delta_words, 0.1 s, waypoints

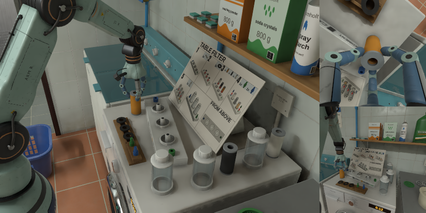R -102 566 975, 0 100 0, -35 0 94, 37, tips 0 -27 146, 23 13 146, -23 13 146. Base. Camera 659, 0 54 84, 100 0 0

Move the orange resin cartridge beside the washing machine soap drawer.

R up 1 close 15t500515494i479489490m521489489 B499500500
